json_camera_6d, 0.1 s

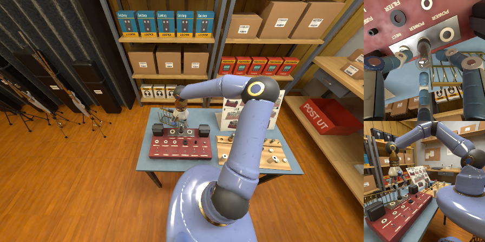R -6 21 780, -1 61 79, -57 -65 50, 44, tips 0 -30 146, 26 15 147, -26 14 147. Base. Head 0 52. Camera 792, 0 -61 -79
{"arm": {"position": [-0.006, 0.021, 0.780], "rotation": [-0.820, 0.450, -0.355, -0.573, -0.651, 0.498], "gripper": 0.044, "thumb": [0.000, -0.030, 0.146], "index": [0.026, 0.015, 0.147], "middle": [-0.026, 0.014, 0.147]}, "base": [0.000, 0.000, 0.000], "head": [0.001, 0.909]}

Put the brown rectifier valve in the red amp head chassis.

{"arm": {"position": [0.009, -0.003, 0.746], "rotation": [-0.820, 0.449, -0.356, -0.573, -0.650, 0.500], "gripper": 0.050, "thumb": [0.000, -0.033, 0.146], "index": [0.030, 0.017, 0.147], "middle": [-0.029, 0.016, 0.147]}, "base": [0.000, 0.000, 0.000], "head": [0.001, 0.909]}
